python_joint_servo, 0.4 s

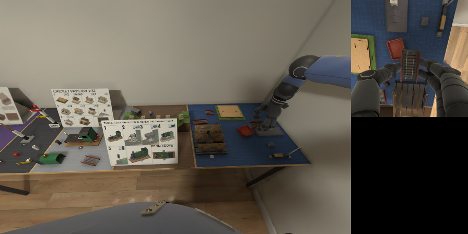R joints 111 57 -118 111 -76 6 -51, 694 -404 182, 1 0 -100, -98 -22 -1, 38, tips 0 -30 176, 15 30 178, -15 30 178. Torso joints 735. Base. Camera 134 7 750, 66 14 -73, 20 -98 -1
arm.servo_j([1.933, 0.997, -2.064, 1.944, -1.323, 0.101, -0.882])
arm.gripper.move(0.038)
arm.move_thumb(0.000, -0.030, 0.176)
arm.move_index(0.015, 0.030, 0.178)
arm.move_middle(-0.015, 0.030, 0.178)
torso.move(0.735)
base.move(0.000, 0.000, 0.000)

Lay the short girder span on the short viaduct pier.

arm.servo_j([1.923, 0.825, -2.040, 1.898, -1.298, 0.150, -0.755])
arm.gripper.move(0.023)
arm.move_thumb(0.000, -0.013, 0.170)
arm.move_index(0.015, 0.016, 0.174)
arm.move_middle(-0.015, 0.016, 0.174)
